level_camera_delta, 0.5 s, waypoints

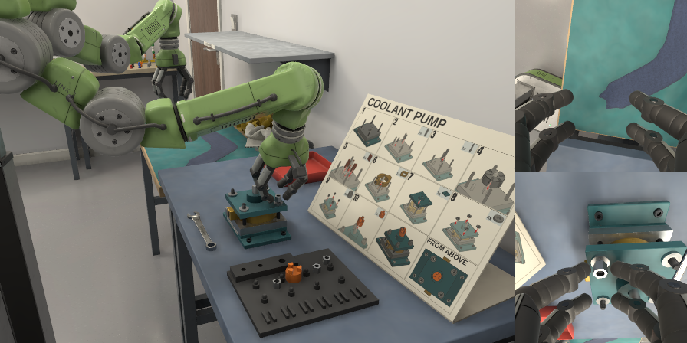R 34 386 841, -13 93 35, -94 0 -33, 19, tips 18 -17 147, 18 17 147, -18 18 146, -18 -18 147. L -280 311 1434, 0 100 0, 86 0 51, 55, tips 19 35 146, 18 -36 146, -18 -35 147, -18 35 146. Base. Camera 481, 0 38 93, 100 1 0

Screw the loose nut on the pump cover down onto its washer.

R491499488500368500499i500500500m500499500r500500499 L500500500t500500500i500499500m500500500r500500500 B500500500
